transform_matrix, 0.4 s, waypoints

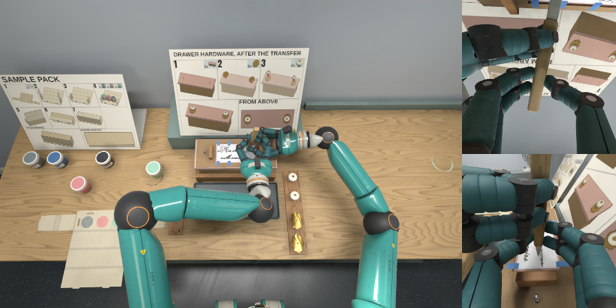R 638 12 178, -1 98 -19, 100 1 0, 8, tips 0 -13 144, 12 12 144, -12 11 146. L 636 11 228, 98 3 -19, -3 100 2, 10, tips 0 13 144, 12 -12 145, -12 -15 146. Base. Camera 248 78 956, 42 0 -91, 0 -100 0
right matrix: -0.002 1.000 -0.005 0.638 0.192 0.006 0.981 0.012 0.981 0.001 -0.192 0.178; gripper: 0.008; thumb: 0.000 -0.013 0.144; index: 0.012 0.012 0.144; middle: -0.012 0.011 0.146
left matrix: -0.195 -0.026 0.980 0.636 0.014 0.999 0.029 0.011 -0.981 0.020 -0.194 0.228; gripper: 0.010; thumb: 0.000 0.013 0.144; index: 0.012 -0.012 0.145; middle: -0.012 -0.015 0.146
base: 0.000 0.000 0.000

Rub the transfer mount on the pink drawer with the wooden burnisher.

right matrix: -0.003 1.000 -0.005 0.639 0.201 0.006 0.980 0.055 0.980 0.002 -0.201 0.176; gripper: 0.000; thumb: 0.000 0.009 0.133; index: 0.012 -0.009 0.134; middle: -0.012 -0.007 0.137
left matrix: -0.202 -0.030 0.979 0.634 0.009 0.999 0.033 0.059 -0.979 0.015 -0.201 0.225; gripper: 0.000; thumb: 0.000 -0.012 0.131; index: 0.012 0.008 0.136; middle: -0.012 0.009 0.134
base: 0.000 0.000 -0.001
